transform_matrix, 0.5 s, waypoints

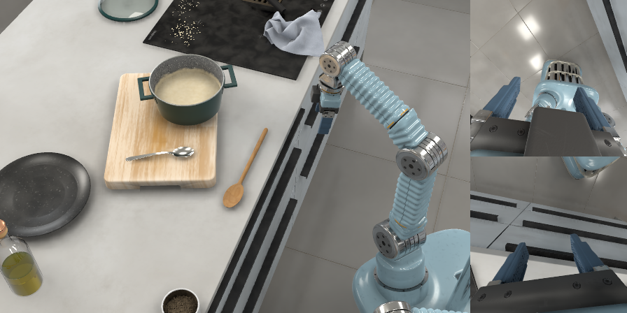R 184 -482 968, 8 -6 -100, 40 92 -2, 72. L 424 203 961, 0 0 -100, 0 -100 0, 94. Camera 878 579 2284, -24 -60 -76, -92 40 -2
right matrix: -0.915 0.397 0.077 0.184 0.393 0.918 -0.059 -0.482 -0.094 -0.024 -0.995 0.968; gripper: 0.072
left matrix: 1.000 0.000 -0.001 0.424 0.000 -1.000 0.001 0.203 -0.001 -0.001 -1.000 0.961; gripper: 0.094

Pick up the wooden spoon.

right matrix: -0.498 0.855 0.143 0.234 0.853 0.513 -0.094 -0.493 -0.154 0.075 -0.985 0.978; gripper: 0.058
left matrix: 1.000 0.000 -0.002 0.425 0.000 -1.000 0.000 0.203 -0.002 0.000 -1.000 0.961
